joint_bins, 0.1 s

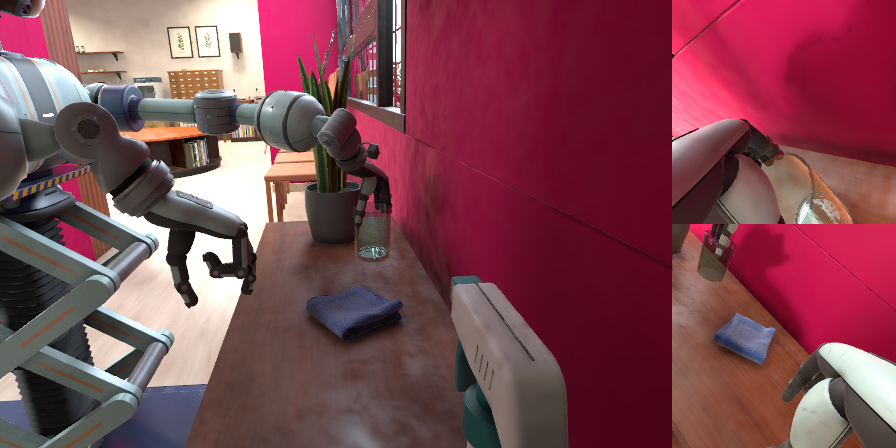R joints 93 84 -95 119 -102 52 -161, 488 -365 746, 0 0 -100, 94 34 1, 33, tips 15 14 125, 15 80 126, 6 43 74, -10 40 66. L joints 88 -5 -98 34 58 -84 92, 732 63 703, -1 1 -100, -65 -76 0, 96, tips 15 12 123, 21 -104 125, 4 -106 126, -12 -107 121. Torso joints 164. Camera 616 -838 974, 3 95 -31, 100 -5 -4

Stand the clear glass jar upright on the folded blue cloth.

128 128 128 128 128 128 128 88 128 128 128 128 128 128 128 128 128 128 128 128 128 128 128 128 128 128 128 236 128 126 128 128 129 128 128 130 128 128 130 128 128
